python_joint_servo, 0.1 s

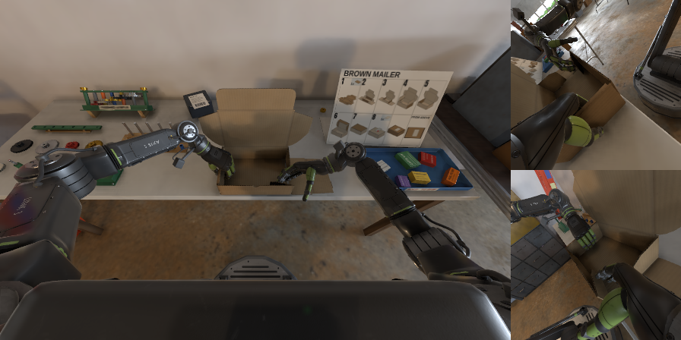R joints 25 37 -29 89 100 -81 5, 381 -122 773, -68 55 -49, 71 67 -23, 96, tips 15 -12 123, 21 99 126, 4 106 125, -13 107 122, -28 103 103. L joints 67 38 -86 80 -73 61 108, 468 131 721, 1 4 -100, 21 98 5, 4, tips 16 -40 124, 21 -60 123, 4 -58 123, -12 -57 121, -28 -62 109. Torso joints 339. Base. Head 0 55. Camera 93 0 1297, 57 0 -82, 0 -100 0
right.servo_j([0.436, 0.648, -0.508, 1.549, 1.741, -1.409, 0.082])
right.gripper.move(0.096)
right.move_thumb(0.015, -0.012, 0.123)
right.move_index(0.021, 0.099, 0.126)
right.move_middle(0.004, 0.106, 0.125)
right.move_ring(-0.013, 0.107, 0.122)
right.move_little(-0.028, 0.103, 0.103)
left.servo_j([1.165, 0.669, -1.505, 1.395, -1.273, 1.070, 1.893])
left.gripper.move(0.004)
left.move_thumb(0.016, -0.040, 0.124)
left.move_index(0.021, -0.060, 0.123)
left.move_middle(0.004, -0.058, 0.123)
left.move_ring(-0.012, -0.057, 0.121)
left.move_little(-0.028, -0.062, 0.109)
torso.move(0.339)
base.move(0.000, 0.000, 0.000)
head.move(0.001, 0.960)

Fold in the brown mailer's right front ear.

right.servo_j([0.406, 0.671, -0.474, 1.568, 1.735, -1.354, 0.122])
right.move_index(0.021, 0.097, 0.127)
right.move_middle(0.004, 0.107, 0.125)
right.move_little(-0.028, 0.105, 0.102)
left.servo_j([1.158, 0.664, -1.511, 1.389, -1.279, 1.069, 1.886])
left.gripper.move(0.000)
left.move_thumb(0.016, -0.065, 0.113)
left.move_index(0.020, -0.045, 0.118)
left.move_ring(-0.012, -0.058, 0.121)
head.move(0.000, 0.959)
